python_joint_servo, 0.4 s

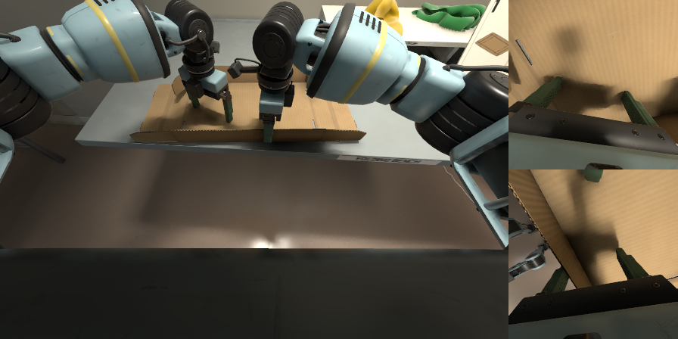R joints 116 16 -79 86 80 -97 -14, 552 -39 33, 4 0 -100, 99 -12 4, 81. L joints 125 21 -95 71 -88 86 -160, 623 124 15, 1 0 -100, -50 -87 0, 110. Torso joints 303. Base. Head 0 60. Camera 210 0 387, 50 0 -87, 0 -100 0
right.servo_j([2.029, 0.272, -1.384, 1.499, 1.395, -1.697, -0.246])
right.gripper.move(0.081)
left.servo_j([2.180, 0.360, -1.656, 1.237, -1.529, 1.496, -2.785])
left.gripper.move(0.110)
torso.move(0.303)
base.move(0.000, 0.000, 0.000)
head.move(0.002, 1.052)

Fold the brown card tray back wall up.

right.servo_j([2.013, 0.307, -1.380, 1.570, 1.393, -1.682, -0.263])
right.gripper.move(0.044)
left.servo_j([2.169, 0.357, -1.663, 1.237, -1.533, 1.490, -2.792])
